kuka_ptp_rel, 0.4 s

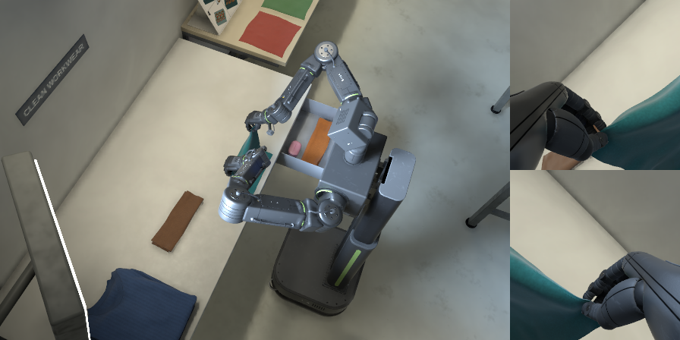R joints 104 50 -118 130 42 -67 93, 482 -153 994, 8 0 -100, 100 2 8, 0, tips 13 34 103, 18 47 106, 3 47 105, -11 42 102, -23 43 92. L joints 109 26 -121 124 48 -72 112, 478 55 993, 8 1 -100, -100 -2 -8, 0, tips 13 -35 103, 18 -48 105, 4 -46 104, -11 -42 102, -24 -43 92. Torso joints 759. Base. Camera 85 891 2641, 16 -46 -87, -92 -39 3

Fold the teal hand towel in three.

R: PTP_REL {A1 -3.95, A2 -3.79, A3 0.04, A4 -9.74, A5 -1.52, A6 4.61, A7 -1.10}
L: PTP_REL {A1 -4.17, A2 -1.59, A3 -1.10, A4 -10.13, A5 -1.86, A6 6.24, A7 -4.91}
SET_torso({t1 1.1})
